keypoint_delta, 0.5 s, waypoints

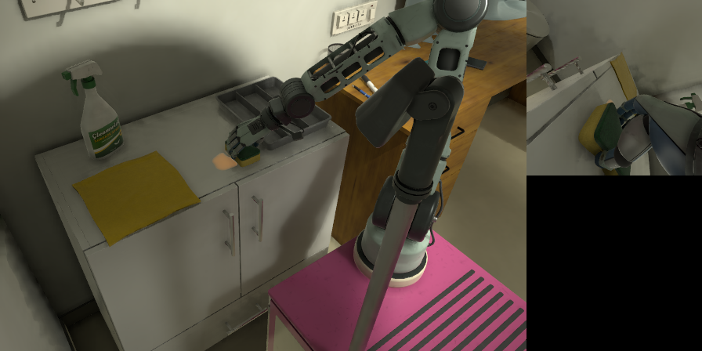R -42 772 950, -31 90 29, -82 -10 -57, 50, tips 11 6 104, 18 69 106, 3 68 105, -11 64 103, -23 64 92. Camera 1592, 1 67 74, 100 -2 0

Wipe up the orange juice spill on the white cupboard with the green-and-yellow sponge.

R495501496487498490512501508t501506500i500497500m500499500r500498500l500500500
